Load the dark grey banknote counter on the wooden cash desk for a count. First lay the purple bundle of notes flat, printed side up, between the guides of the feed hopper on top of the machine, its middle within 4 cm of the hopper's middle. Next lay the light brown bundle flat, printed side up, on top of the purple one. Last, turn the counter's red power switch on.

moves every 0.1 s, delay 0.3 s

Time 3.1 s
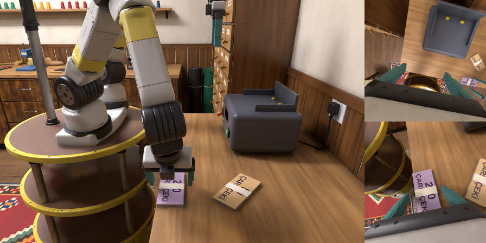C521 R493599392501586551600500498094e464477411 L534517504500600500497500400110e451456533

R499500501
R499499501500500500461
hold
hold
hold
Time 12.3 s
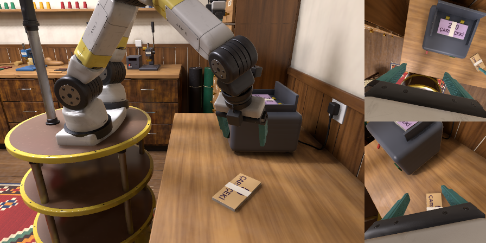C521 R545572407526586543585500448094e467471427 L534517504500600500497500400110e451456533

R488515478500506500500
R492509486500504500500
R496504494
hold
hold
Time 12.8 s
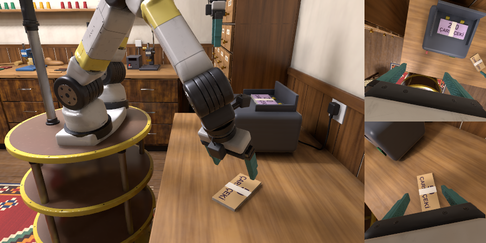C521 R536586387533586539576500435094e468476418 L534517504500600500497500400110e451456533

hold
hold
hold
R499498502
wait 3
R501507503
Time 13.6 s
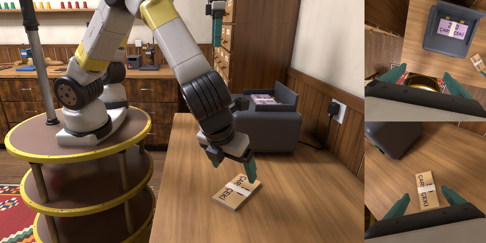C521 R535586386533586538575500434094e468476418 L534517504500600500497500400110e451456533

R504515505
R506524508
R506529509
R505528507
R503522505
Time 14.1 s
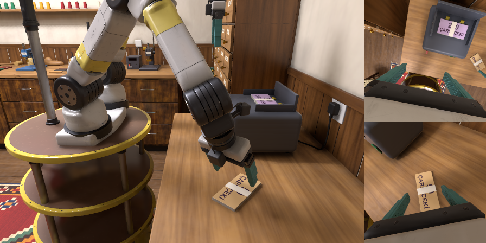C521 R536590388533586538575500434094e470478417 L534517504500600500497500400110e451456533

R501514502
R499509501e507507501
hold
hold
R499499501
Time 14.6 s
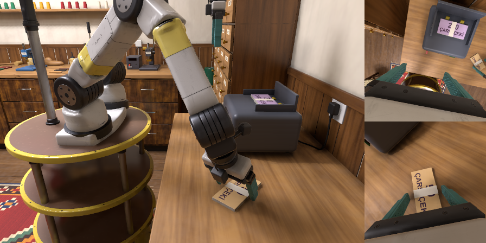C521 R539603390533586538575500434094e475484415 L534517504500600500497500400110e451456533

R499499501499500500461
hold
R499499501500500500500
hold
hold
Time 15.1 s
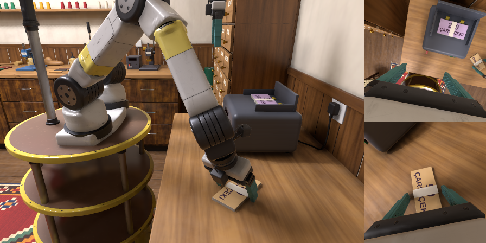C521 R539604390533586538575500434094e476485415 L534517504500600500497500400110e451456533

hold
hold
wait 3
R499493501
R500485502
R503474507500499500500
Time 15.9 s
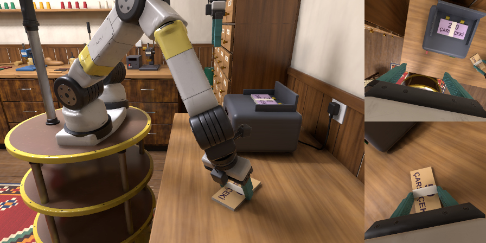C521 R539604390533586538575500434069e476485415 L534517504500600500497500400110e451456533

R507464514500498500500
R510458521500495500500
R512456527500492500500
R514456529500491500500
R514455530500490500500e497490518
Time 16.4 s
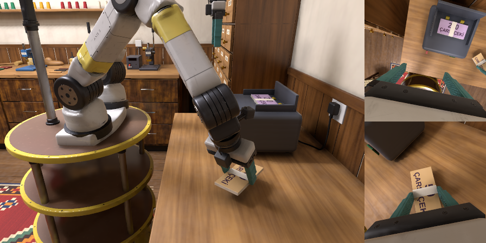C521 R541592394532587538577500436069e473479419 L534517504500600500497500400110e451456533

R514455530501489500500e499493517
R513456529501489500500
R513458528500490500500
R512462526500491500500
R509471520501493500500
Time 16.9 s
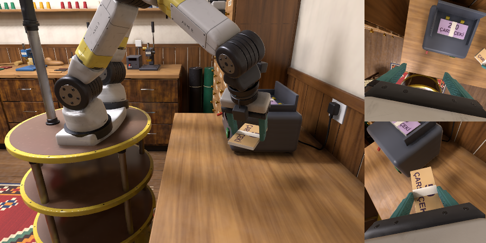C521 R548570408525587543586500449069e469472429 L534517504500600500497500400110e451456533

R505481513501495499500
R502490507
hold
R499499501500500500500
hold
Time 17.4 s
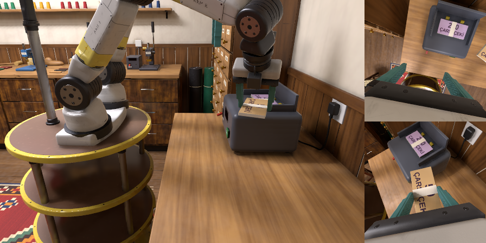C521 R554552420519586547593500463069e468470433 L534517504500600500497500400110e451456533

hold
hold
R498499500
hold
hold
R499499500
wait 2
R502499508500499500500 L498503502500502499500
R507499516500497500500 L498506503500504498460
